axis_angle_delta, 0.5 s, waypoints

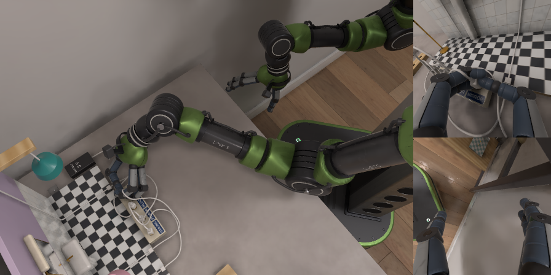R 374 -61 677, 43 18 -88, 90 -14 41, 126, tips 0 -75 146, 12 74 147, -12 74 147. L 639 338 812, 12 86 -50, 85 -35 -40, 0, tips 0 2 126, 12 -2 129, -12 -18 130. Camera 379 499 1684, 9 -37 -92, -98 -20 -2

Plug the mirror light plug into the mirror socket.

right position: 0.0 0.0 0.0
left position: -0.2 0.0 0.2; rotation: -0.04 0.52 0.85 0.1; gripper: 0.0; thumb: 0.0 -0.4 -0.2; index: 0.0 0.3 -0.2; middle: 0.0 0.8 -0.3
